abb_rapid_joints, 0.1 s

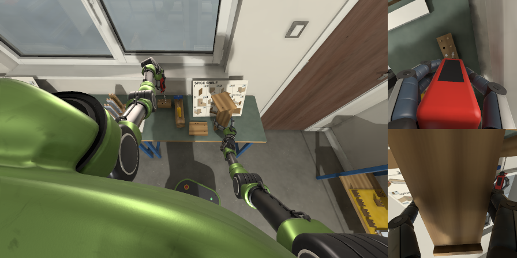R joints -23 18 35 -149 -42 67, 665 37 131, 73 68 1, -68 73 0, 116, tips 0 -69 146, 12 64 147, -12 64 147. L joints 31 51 36 22 -54 140, 706 569 214, -3 3 -100, 100 0 -3, 35, tips 0 25 144, 12 -27 146, -12 -26 146. Torso joints 708. Base. Camera 94 29 955, 43 19 -88, 40 -92 0
T_ROB_R: MoveAbsJ [-22.9,18.1,34.6,-149.3,-42.5,66.6], vmax, fine, tool0;
T_ROB_R: g_MoveTo 116.0;
T_ROB_R: Set_thumb [0.0,-68.7,145.9];
T_ROB_R: Set_index [11.5,64.3,147.0];
T_ROB_R: Set_middle [-11.5,64.5,147.0];
T_ROB_L: MoveAbsJ [31.2,50.6,35.8,21.9,-53.5,139.9], vmax, fine, tool0;
T_ROB_L: g_MoveTo 35.0;
T_ROB_L: Set_thumb [0.0,25.4,144.4];
T_ROB_L: Set_index [11.5,-27.3,146.1];
T_ROB_L: Set_middle [-11.5,-26.2,146.4];
Set_torso [708.3];
Set_base [0.0,0.0,0.0];

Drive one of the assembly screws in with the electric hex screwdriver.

T_ROB_R: MoveAbsJ [-22.9,18.2,34.1,-149.3,-42.7,66.9], vmax, fine, tool0;
T_ROB_R: g_MoveTo 101.0;
T_ROB_R: Set_thumb [0.0,-29.4,150.0];
T_ROB_R: Set_index [11.5,21.7,147.9];
T_ROB_R: Set_middle [-11.5,21.8,147.9];
T_ROB_L: MoveAbsJ [31.2,49.2,43.8,20.3,-59.8,142.9], vmax, fine, tool0;
T_ROB_L: g_MoveTo 20.5;
T_ROB_L: Set_thumb [0.0,-11.7,124.6];
T_ROB_L: Set_index [11.5,4.6,133.3];
T_ROB_L: Set_middle [-11.5,5.9,132.8];
Set_base [-0.1,-0.1,0.0];
